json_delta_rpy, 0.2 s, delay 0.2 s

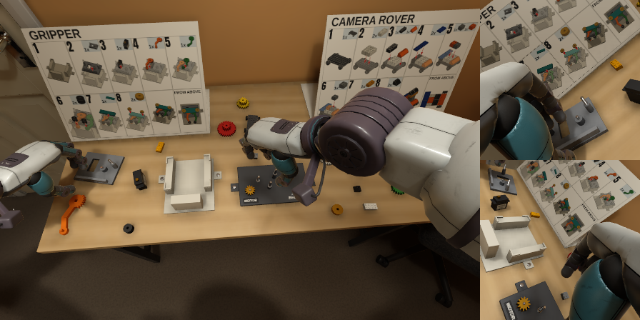R 694 -202 149, -1 0 -100, 71 70 0, 45, tips 20 13 151, 21 103 152, 8 54 93. L 690 264 76, 16 -1 -99, -98 10 -16, 41, tips 21 -27 153, 30 -89 154, 6 -89 154. Base. Camera 456 -154 601, 49 1 -87, 3 -100 0

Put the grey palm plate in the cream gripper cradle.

{"right": {"grip": 0.37}, "left": {"position": {"x": 9.0, "y": -0.6, "z": -15.8}, "grip": 0.26, "thumb": {"thumb_x": 0.0, "thumb_y": -1.5, "thumb_z": 0.0}, "index": {"index_x": 0.0, "index_y": 2.6, "index_z": 0.0}, "middle": {"middle_x": 0.0, "middle_y": 2.8, "middle_z": 0.0}}}
